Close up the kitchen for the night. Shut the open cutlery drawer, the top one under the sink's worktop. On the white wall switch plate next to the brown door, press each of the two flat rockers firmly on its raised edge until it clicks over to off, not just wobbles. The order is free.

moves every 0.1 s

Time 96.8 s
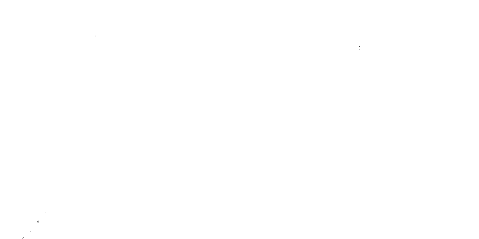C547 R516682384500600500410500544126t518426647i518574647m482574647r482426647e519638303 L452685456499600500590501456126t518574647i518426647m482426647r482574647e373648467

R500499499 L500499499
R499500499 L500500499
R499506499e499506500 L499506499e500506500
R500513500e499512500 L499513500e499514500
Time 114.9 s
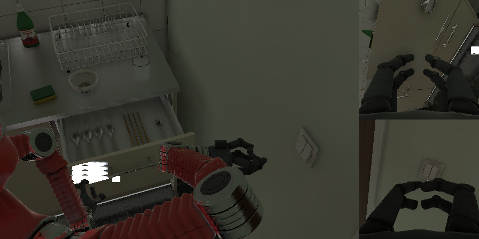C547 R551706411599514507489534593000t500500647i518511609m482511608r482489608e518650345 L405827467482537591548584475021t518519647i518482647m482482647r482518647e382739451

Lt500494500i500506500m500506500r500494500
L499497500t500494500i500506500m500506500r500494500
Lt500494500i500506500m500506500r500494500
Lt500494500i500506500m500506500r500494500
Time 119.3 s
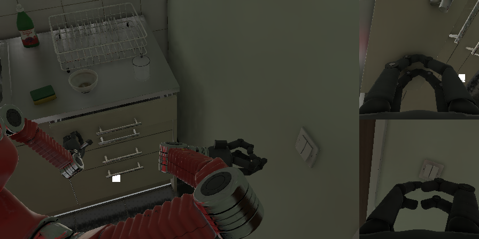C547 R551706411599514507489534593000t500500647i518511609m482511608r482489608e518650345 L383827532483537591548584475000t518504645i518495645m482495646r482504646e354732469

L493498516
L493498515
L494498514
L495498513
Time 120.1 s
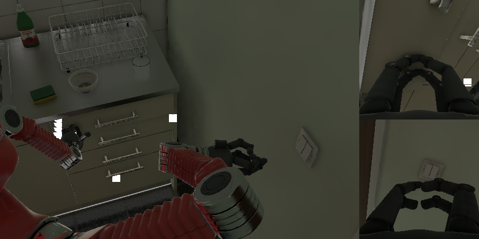C547 R551706411599514507489534593000t500500647i518511609m482511608r482489608e518650345 L380827542483537591548584475000t518504645i518495645m482495646r482504646e353734469

L496498508
L497498506
L497498505
L499498503
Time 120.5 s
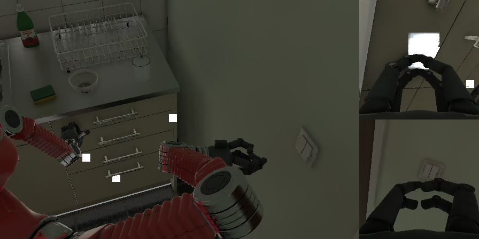C547 R551706411599514507489534593000t500500647i518511609m482511608r482489608e518650345 L379827545482537591548584475000t518504645i518495645m482495646r482504646e352734469

L499498503
hold
hold
hold
L499498501
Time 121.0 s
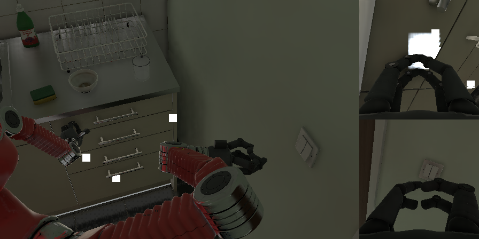C547 R551706411599514507489534593000t500500647i518511609m482511608r482489608e518650345 L379827546482537591548584475000t518504645i518495645m482495646r482504646e352734469

L499498503
L499498503
L498498502
L498497503e495502500
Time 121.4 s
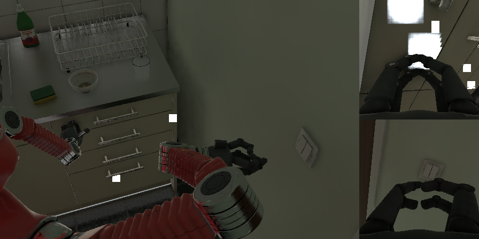C547 R551706411599514507489534593000t500500647i518511609m482511608r482489608e518650345 L378827547483537591548584475000t518504645i518495645m482495646r482504646e352734468

L498498504
L497498504
hold
hold
L497498505
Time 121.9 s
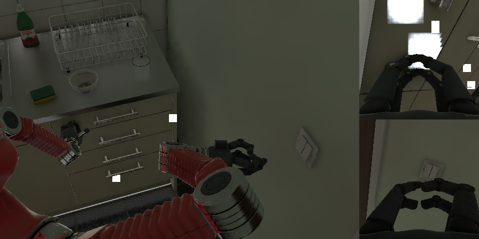C547 R551706411599514507489534593000t500500647i518511609m482511608r482489608e518650345 L378827547483537591548584475000t518504645i518495645m482495646r482504646e351735468

L497498507
L496498508
L496498509
hold
hold
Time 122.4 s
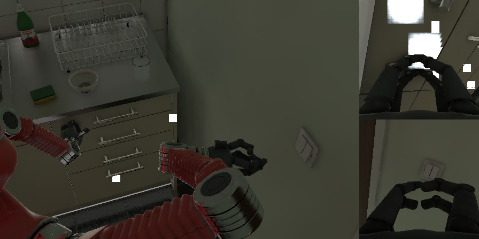C547 R551706410599514507489534593000t500500647i518511609m482511608r482489608e518650345 L378827547483537591548584475000t518504645i518496645m482496646r482505646e351735468

L498498503t500476486i500535476m500536475r500463474
L500498496t500511505i500500502m500500501r500499501
L504498485t500553506i500450507m500449506r500551506
L509498473t500566501i500432501m500435501r500569500
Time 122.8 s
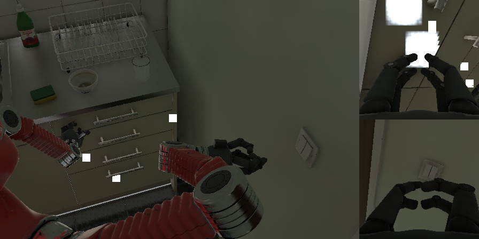C547 R551706411599514507489534593000t500500647i518511609m482511608r482489608e518650345 L380827543483537591548584475044t518534653i518475653m482474653r482526653e351734469

L511496467t500552496i500437497m500438497
L510495465t500527493
L510494466
L510494467
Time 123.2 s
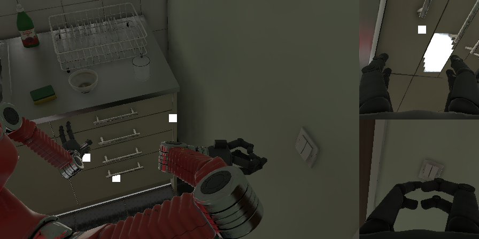C547 R551706411599514507489534593000t500500647i518511609m482511608r482489608e518650345 L384825530483537591548584475126t518574647i518427647m482427647r482573647e352732470

L509492468i500499500
L509491468t500499500
L510490470
L511489471
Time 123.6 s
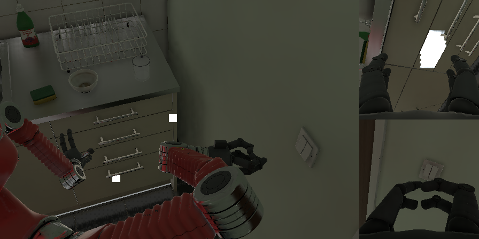C547 R551706411599514507489534593000t500500647i518511609m482511608r482489608e518650345 L388822516483537591548584475126t518574646i518426647m482426647r482574647e354730470

L510487474
L508487476
L507487478
L506487480
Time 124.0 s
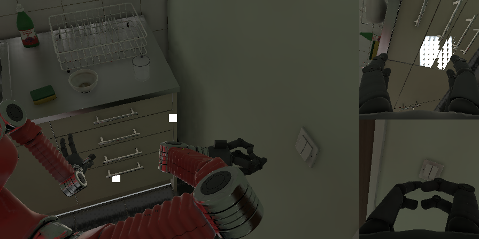C547 R551706411599514507489534593000t500500647i518511609m482511608r482489608e518650345 L393817504483537591548584475126t518574646i518426647m482426647r482574647e357729470

L505487483
L504487486
L503489489
L502492493
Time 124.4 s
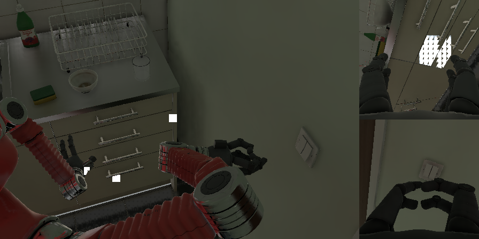C547 R551706411599514507489534593000t500500647i518511609m482511608r482489608e518650345 L394812499482537591548584475126t518574646i518426647m482426647r482574647e358727470

L501495496
hold
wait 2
Rt501496502i500501504m500501504r500499504
Rt505479507i500510521m500510521r500490521
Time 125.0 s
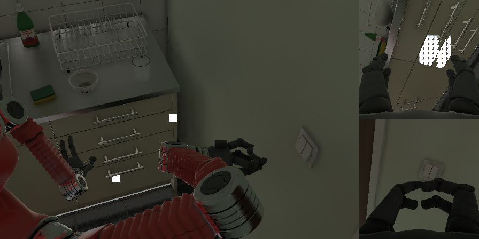C547 R551706411599514507489534593000t500500647i518511609m482511608r482489608e518650345 L395812498482537591548584475126t518574646i518426647m482426647r482574647e358726470

Rt508456507i500533537m500533537r500467537
Rt513443501i500550533m500550533r500450533
Rt511450495i500552517m500552517r500448517
Rt507467493
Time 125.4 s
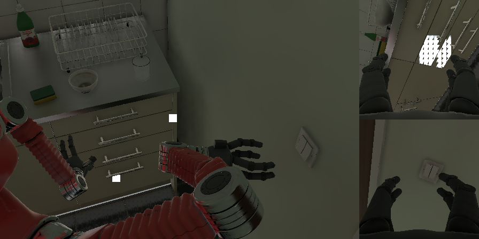C547 R551706411599514507489534593100t513442652i518558648m482558648r482442648e518650345 L395812498482537591548584475126t518574646i518426647m482426647r482574647e358726470

Rt506484494i500516498m500516498r500484498
Rt504494497m500505499r500495499
hold
hold
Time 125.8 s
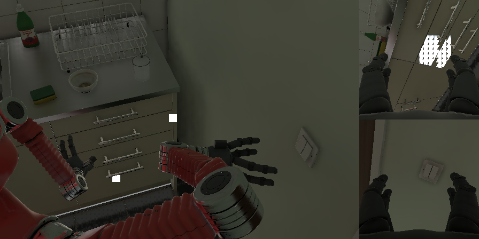C547 R551706411599514507489534593126t518426647i518573647m482574647r482426647e518650345 L395812498482537591548584475126t518574646i518426647m482426647r482574647e358726470

hold
hold
hold
hold
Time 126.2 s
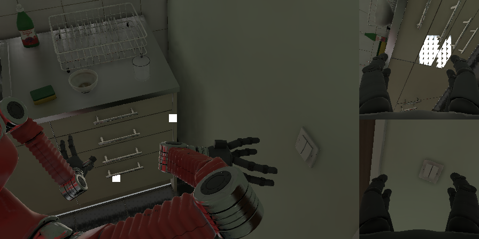C547 R551706411599514507489534593126t519426646i518574647m482574647r482426647e518650345 L395812498482537591548584475126t518574646i518426647m482426647r482574647e358726470

hold
hold
hold
hold
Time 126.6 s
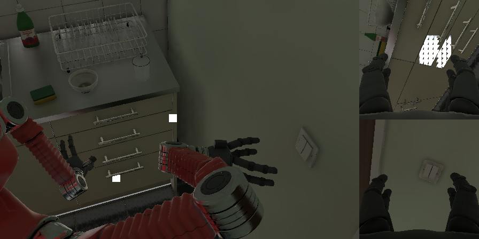C547 R551706411599514507489534593126t519426646i518574647m482574647r482426647e518650345 L395812498482537591548584475126t518574646i518426647m482426647r482574647e358726470

done
